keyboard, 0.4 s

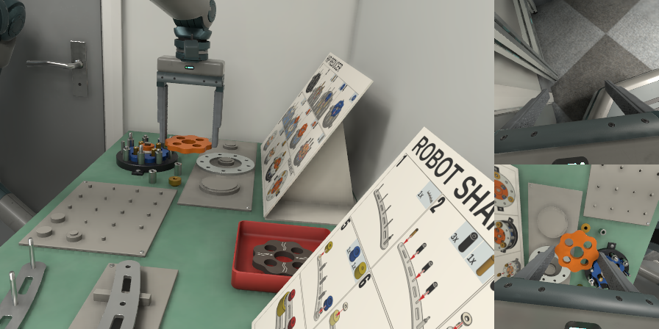R -99 282 894, 1 100 0, -100 1 5, 98. L -389 920 1063, 44 89 -12, -25 -1 -97, 128. Camera 1218, 3 35 94, 100 -8 0

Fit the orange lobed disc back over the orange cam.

R> a67 f5 w51 x10
